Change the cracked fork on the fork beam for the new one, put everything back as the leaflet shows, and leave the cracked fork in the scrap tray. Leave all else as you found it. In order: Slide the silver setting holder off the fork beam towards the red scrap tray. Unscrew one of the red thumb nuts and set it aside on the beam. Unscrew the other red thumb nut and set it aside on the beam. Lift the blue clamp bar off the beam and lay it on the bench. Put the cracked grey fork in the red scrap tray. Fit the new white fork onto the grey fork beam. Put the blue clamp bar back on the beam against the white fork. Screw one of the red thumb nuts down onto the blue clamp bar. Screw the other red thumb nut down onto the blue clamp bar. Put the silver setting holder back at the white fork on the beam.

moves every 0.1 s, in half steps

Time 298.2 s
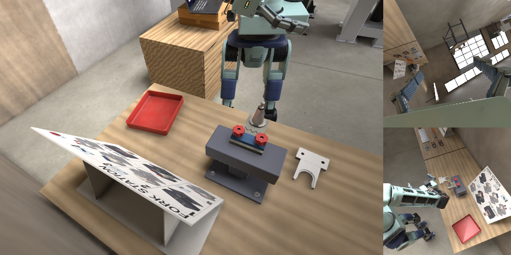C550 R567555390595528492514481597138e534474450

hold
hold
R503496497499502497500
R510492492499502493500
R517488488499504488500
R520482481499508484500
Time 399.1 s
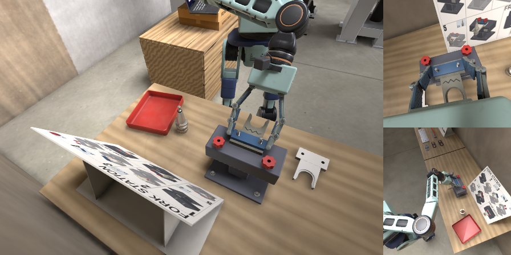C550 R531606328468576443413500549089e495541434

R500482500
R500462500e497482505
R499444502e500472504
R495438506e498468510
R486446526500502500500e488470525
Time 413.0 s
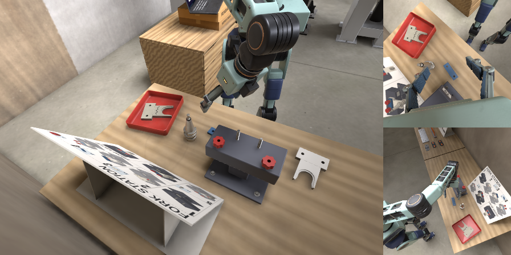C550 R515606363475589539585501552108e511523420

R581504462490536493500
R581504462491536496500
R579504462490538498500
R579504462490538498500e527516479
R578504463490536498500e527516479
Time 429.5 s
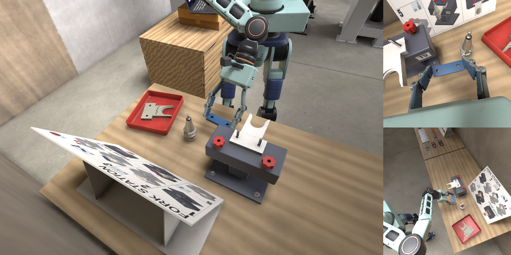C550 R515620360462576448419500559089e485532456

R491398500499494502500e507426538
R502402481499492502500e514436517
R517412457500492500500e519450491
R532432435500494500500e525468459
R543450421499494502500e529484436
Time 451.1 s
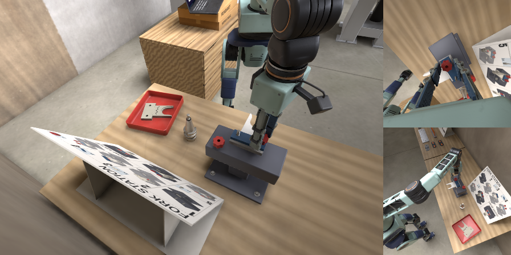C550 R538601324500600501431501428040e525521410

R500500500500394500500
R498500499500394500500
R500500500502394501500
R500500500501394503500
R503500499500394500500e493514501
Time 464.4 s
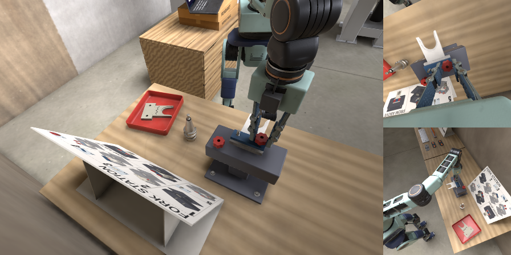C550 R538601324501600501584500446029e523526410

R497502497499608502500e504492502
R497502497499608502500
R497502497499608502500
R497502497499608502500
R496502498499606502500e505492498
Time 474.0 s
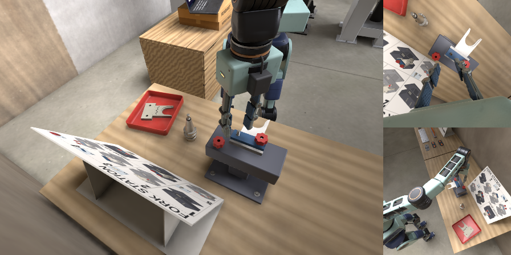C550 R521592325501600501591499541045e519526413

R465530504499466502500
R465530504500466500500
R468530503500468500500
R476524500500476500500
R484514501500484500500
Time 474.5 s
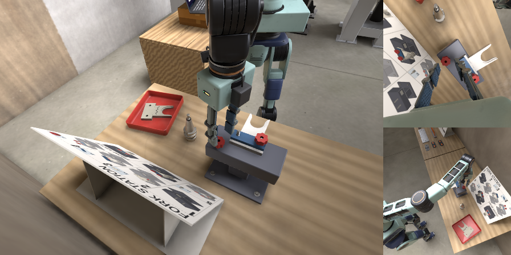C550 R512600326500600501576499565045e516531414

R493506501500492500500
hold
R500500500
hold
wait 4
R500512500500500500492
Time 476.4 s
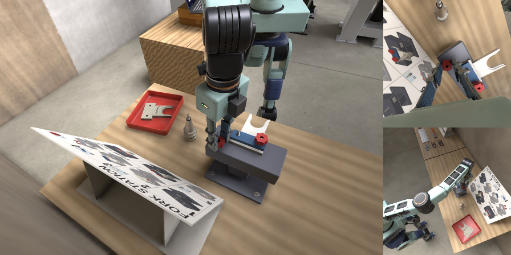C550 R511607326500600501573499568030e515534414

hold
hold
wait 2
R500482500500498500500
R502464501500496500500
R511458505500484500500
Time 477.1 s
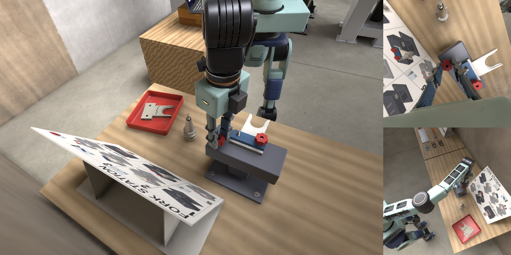C550 R511603326500600501572499569030e515532414

R519466507500472500500
R523474508500468500500
R523482508500466500500
R523484508502464501500
R523484508503464499500
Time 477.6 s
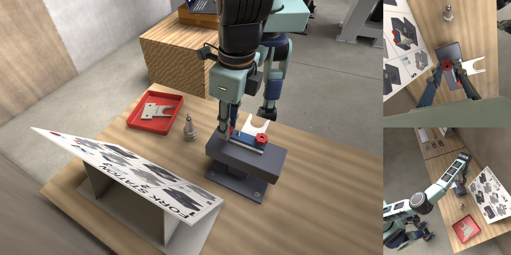C550 R517596328500600501549500587030e514528416

R525484507501464498500
R523484508500466500500
R522488510500466500500
R521494507501468498500e494506504
R515510505501478498500e496510500
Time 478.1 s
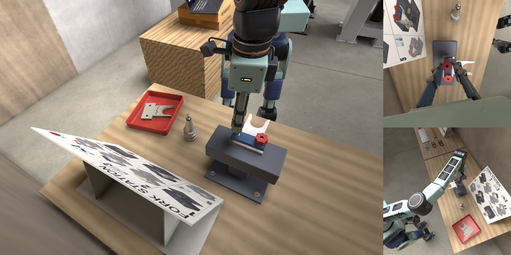C550 R523593331500600501518499598030e513526418

R509522504502488501500e496514500
R504518502500494500500e496510500
hold
hold
hold
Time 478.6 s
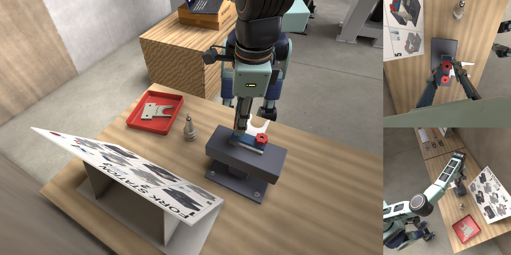C550 R525596331500600501512499599030e512528418

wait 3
R500504500
R499508502499500502500
R499512502
R500512500
R500516500
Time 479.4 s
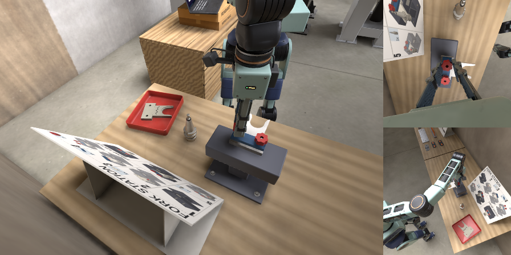C550 R524598331500600501512499599030e511529418

R500518500
hold
R500506500
hold
hold
R500506500500544500500
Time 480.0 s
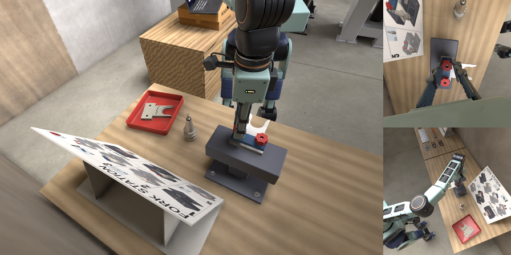C550 R525600331500600501516499599030e511529418

R500506500500586500500
R500506500498604499500
R500506500498604499500
R500506500500606500500
R500506500500604500500e502496501
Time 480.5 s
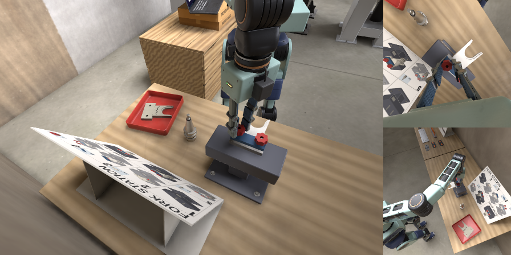C550 R525600331500600501590500544029e512527418

R500506500500604500500
R500506500500606500500
R500506500500606500500
R500506500500606500500
R500506500500606500500
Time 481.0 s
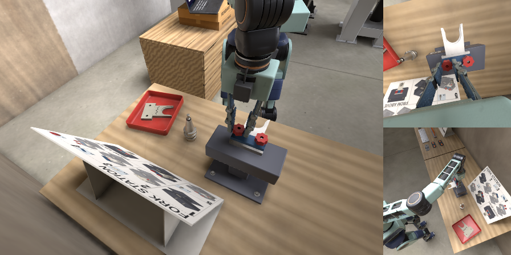C550 R525600331500600501587501450029e513524418

R500506500500604500500e501494503
R499506502498606499500
R499506502498606499500
R500506500500606500500
R500506500500604500500
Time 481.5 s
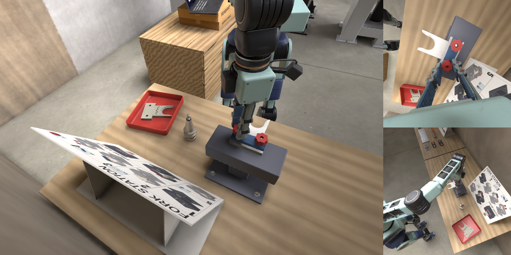C550 R524600331500600501517501401030e515521418

R500506500500604500500e504494500
R500506500500606500500
R500506500500606500500
R500506500500598500510
R500506500500562500500
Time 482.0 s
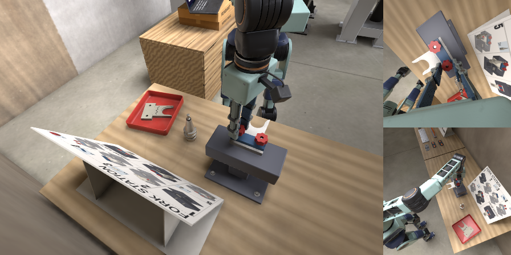C550 R524601331500600501425501433037e517518418

R500502500500524500500
hold
R500500500500492500500
R500500500500454500500
R500500500500414500500
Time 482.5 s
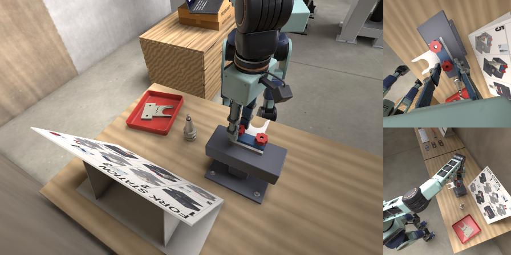C550 R524601331500600501439501421040e516518418

R500500500500394500500
R500500500500390500500
R500500500500392500500e488518501
R500500500502392501500
R500500500502392501500
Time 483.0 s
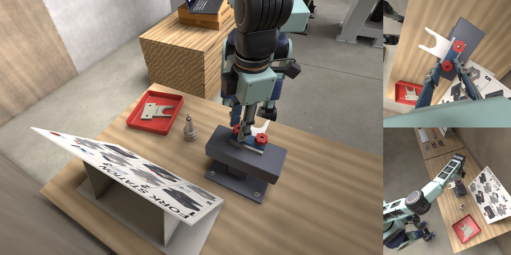C550 R524601331500600501536501407040e514522418

R500500500500390500500
R500500500500390500500
R500500500500392500500
R503500499500390500500e491520500
R500500500500392500500
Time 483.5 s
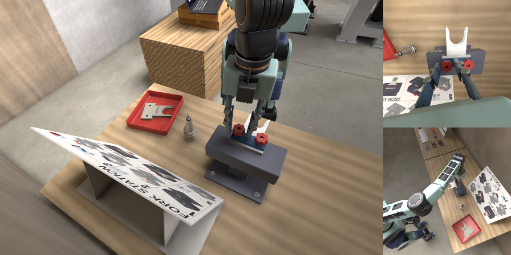C550 R525601331500600501599500483040e512525418

R498500499500390500500
R498500499502390501500
R500500500502390501500
R502500501500392500500
R499500502500390500500
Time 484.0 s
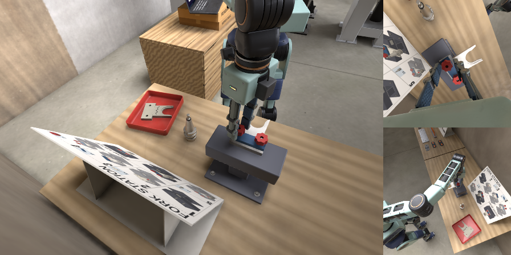C550 R525601331500600501566500575040e512528418

R500500500500390500500
R500500500500392500500
R500500500502390501500e498514499
R498500499502390501500
R501500498500392500500
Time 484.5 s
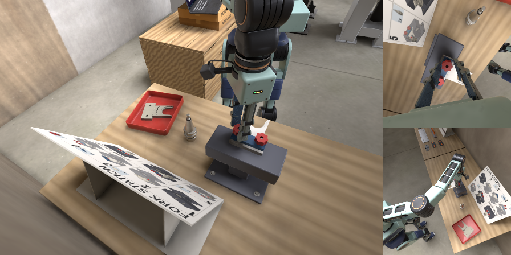C550 R524601331500600501470499595040e511530418

R500500500500390500500
R499500502502390501500
R500500500502390501500
R501500498500398500500e498510499
R500500500500436500500
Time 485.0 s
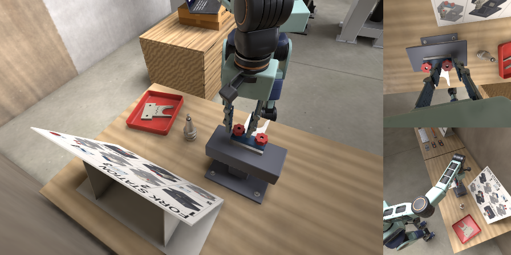C550 R524601331500600500404500529040e510532418

R500500500500476500500
hold
R500500500500500500481
hold
hold
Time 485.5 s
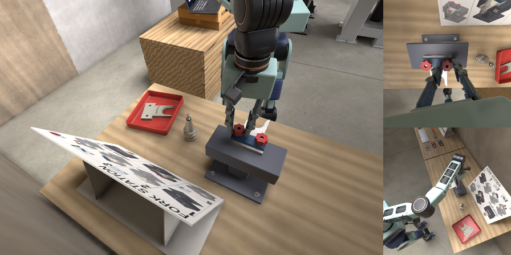C550 R525601331500600501403500525031e510532418

hold
hold
hold
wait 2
R500500500500546500500
R500500500500592500500
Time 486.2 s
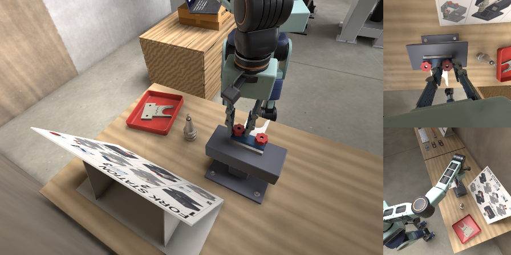C550 R525601331500600501407500537030e510532418

R500500500500610500500
R500500500500610500500e502496501
R500500500500610500500
R500500500498610499500
R500500500497610501500
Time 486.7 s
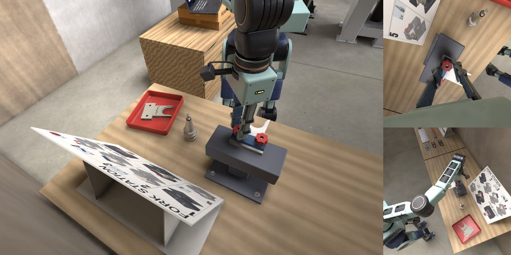C550 R525601331500600501484499599030e511530418

R500500500498610499500e497498501
R500500500498610499500
R500500500497610501500
R500500500499610502500
R500500500499610502500
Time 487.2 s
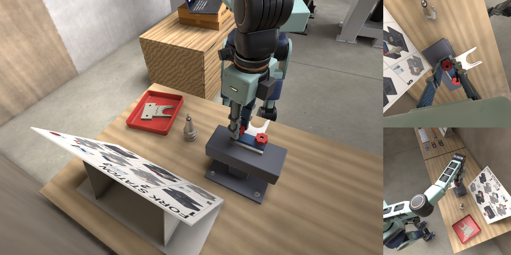C550 R525601331500600501576499565030e512528418

R500500500497610501500
R500500500499610502500
R500500500499610502500
R500500500499610502500e502494501
R500500500499610502500
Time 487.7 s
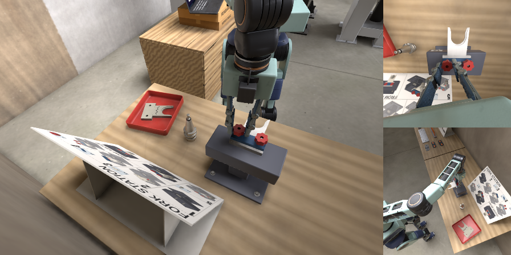C550 R525601331500600501595500467030e512525418

R500500500500608500500
R500500500500610500500
R500500500500610500500
R500500500500610500500
R500502500499610502500
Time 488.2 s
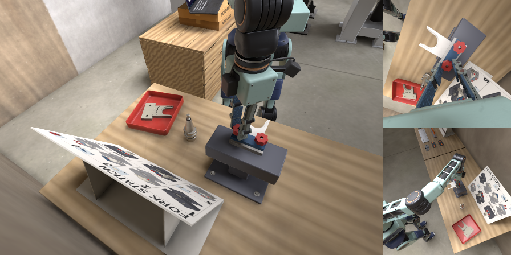C550 R525601331500600501522501402030e514522418

R499502502499610502500
R499502502498608499500e502490501
R499502502498610499500
R499502502498604499510
R500502500499564502500
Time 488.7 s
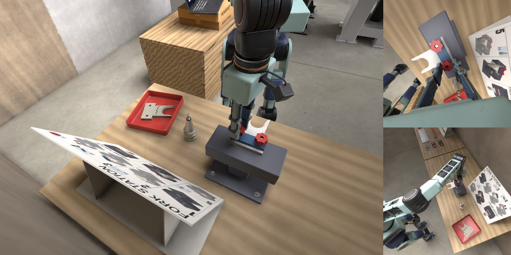C550 R524601331500600501435501424030e516518418

hold
R502498501500502500500
R499498502500492500500
R500500500500454500500
R500500500500414500500
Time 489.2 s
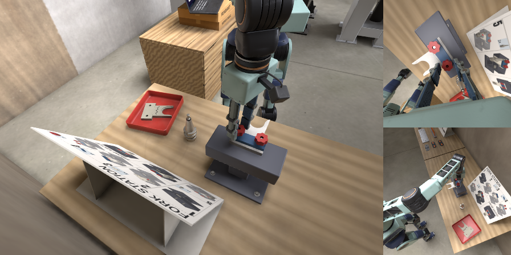C550 R525601331500600501432500427040e516518418

R498500499502396501500
R500500500502392501500e491520500
R501500498500390500500
R500500500500390500500
R500500500500390500500
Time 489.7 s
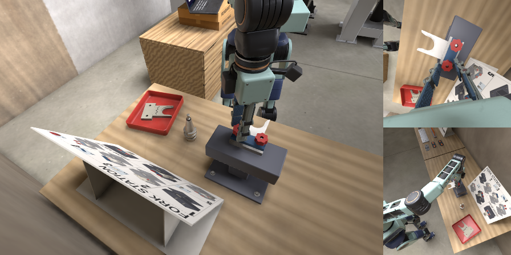C550 R524601331500600500525500403040e514522418

R500502500502390501500
R498500499502390501500
R500500500500390500500
R502500501500390500500e491516500
R500500500502390501500
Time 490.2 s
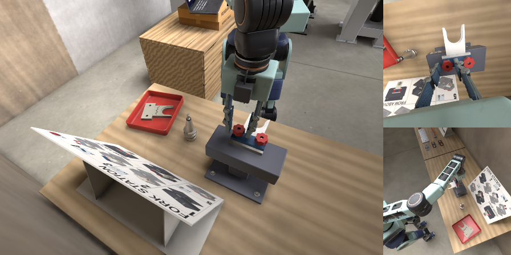C550 R524601331500600501593500462040e512525418

R501500498500390500500
R500500500500390500500
R499500502500390500500
R500500500502390501500
R500500500502390501500e496518498
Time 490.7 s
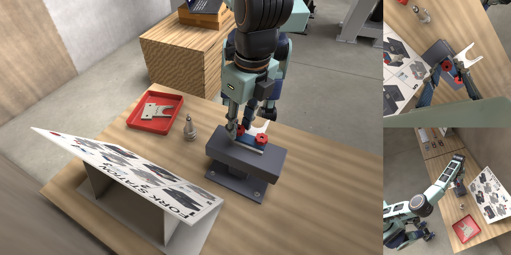C550 R525601331500600501580500560040e511527418

R500500500500390500500
R498502499500392500500
R499500497500390500500
R501500498502390501500
R500500500502392501500
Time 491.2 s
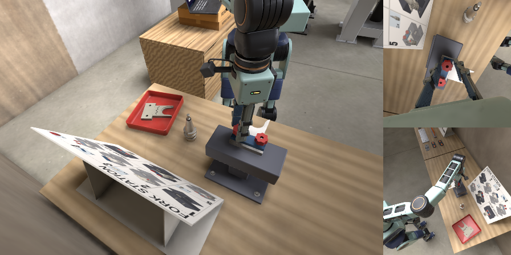C550 R524601331500600500489500599040e511531418

R502500501502392501500
R499500502500390500500
R500500500500390500500e496514500
R498500499502398501500
R501500498502436501500
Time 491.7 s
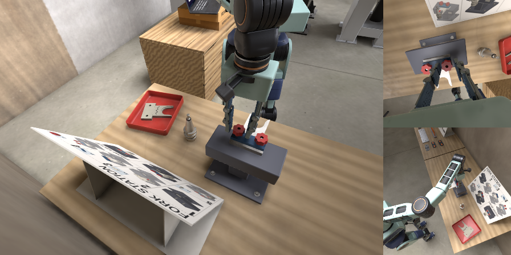C550 R524601331500600501406500535040e510533418

hold
R499500502
R499500502500500500481
hold
hold
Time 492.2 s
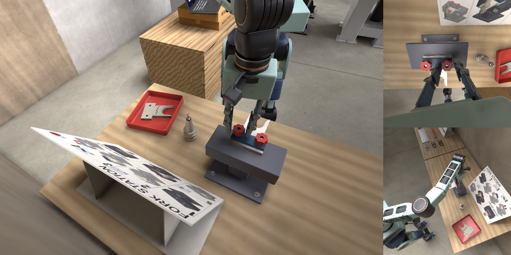C550 R524601331500600501403500525033e510533418

hold
hold
hold
hold
hold
R500500500500546500500
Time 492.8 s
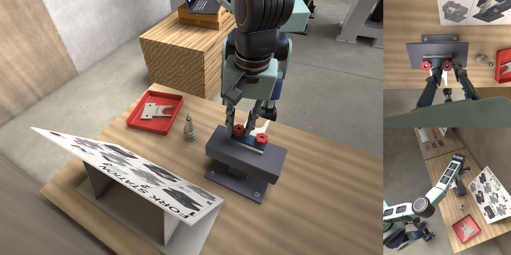C550 R525601331500600501403500525030e510533418

R500500500500592500500
R500500500498608499500
R500500500498610499500
R500500500498610499500e499496502
R500500500498610499500
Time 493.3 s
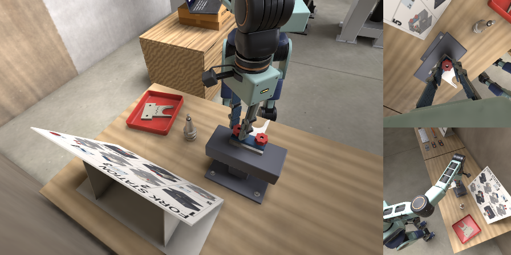C550 R525601331500600501464499593030e511531418

R500500500498610499500
R499500502497610501500
R499500502497608501500
R499500502497608501500e497494503
R499500502499610502500
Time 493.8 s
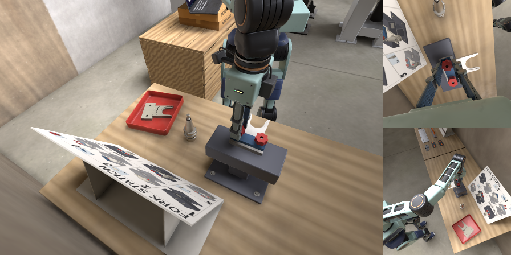C550 R525601331500600501561499579030e511529418

R499500502499610502500
R499500502497608501500
R499502502499610502500
R499502502500610500500
R499502502500608500500e502494501
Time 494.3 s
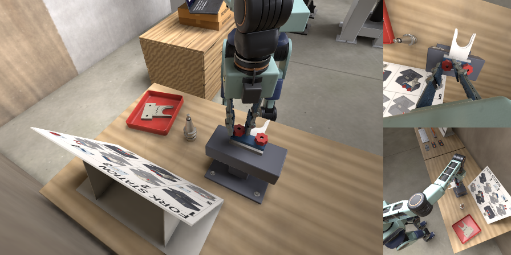C550 R525601331500600501600500499030e512525418

R499502502500610500500
R499502502500610500500
R501502503500608500500
R501502503500608500500
R502502501500610500500
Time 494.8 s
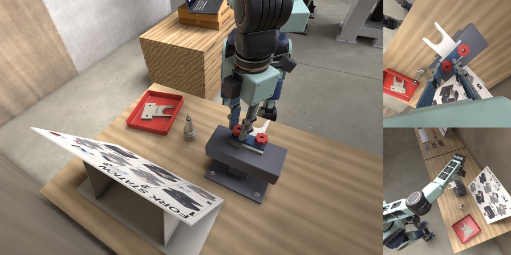C550 R524601331500600501542501409030e514522418

R502502501500610500500e504492500
R501502503500610500500
R501502503498608499500
R502502501497610501500
R502502501499602502510
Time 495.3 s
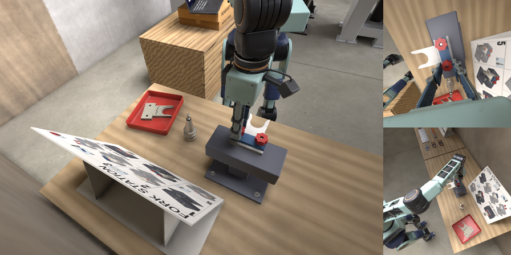C550 R524601331500600501444501417030e516519418

R500502500500564500500
R500500500
hold
R500498500500492500500
R501498498500454500500
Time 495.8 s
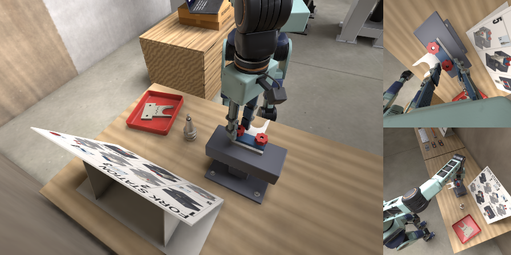C550 R525601331500600501424501435040e516518418

R500500500500414500500e491514500
R500500500500394500500
R500502500502390501500
R500500500501390503500
R501500498500392500500e490518502
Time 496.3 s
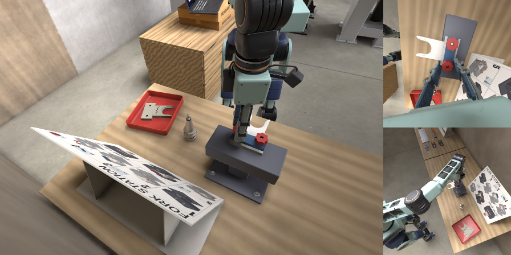C550 R525601331499600501507501400040e515521418

R500500500500392500500
R497502501500392500500
R500500500500390500500
R500500500502390501500
R500500500502390501500
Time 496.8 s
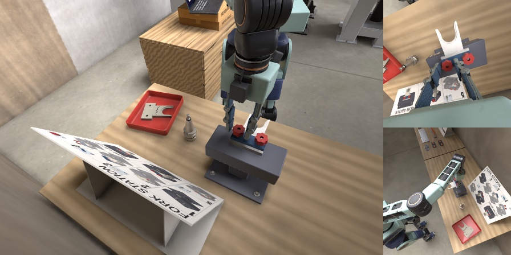C550 R524601331500600501589501454040e513525418

R503500499500390500500e494516499
R500500500500390500500
R500500500502390501500
R500500500502392501500
R500500500500390500500
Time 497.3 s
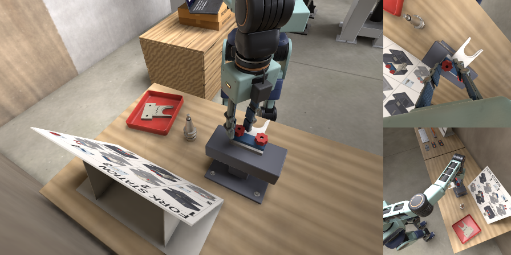C550 R525601331500600501585500552040e512528418

R498500499500390500500
R500500500500390500500e496512500
R500500500502392501500
R497500501502392501500
R501500498500390500500
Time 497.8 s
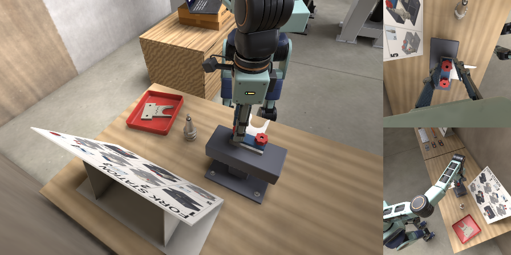C550 R524601331500600501500499600040e511530418

R500500500500390500500
R500500500502390501500e498514499
R500500500502392501500
R500502500502390501500
R500500500502396501500
